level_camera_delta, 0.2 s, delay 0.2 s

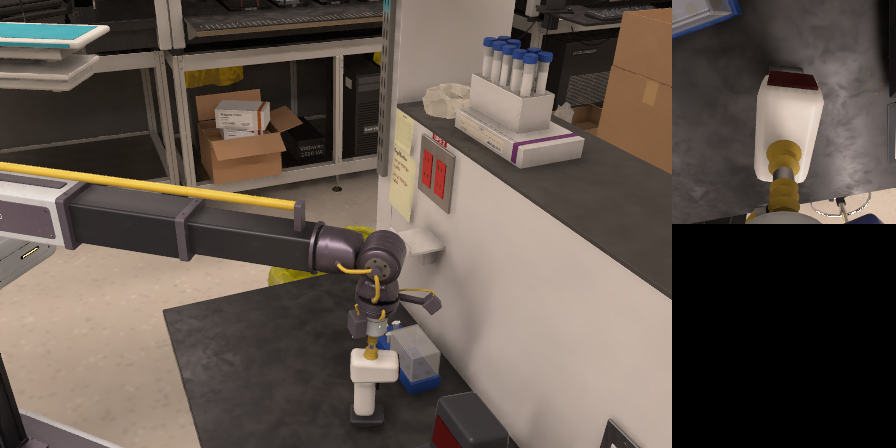R 63 726 838, -5 100 0, 33 2 -94, 0. Camera 873, 0 49 87, 100 -1 0

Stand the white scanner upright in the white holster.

R493427513500520500500
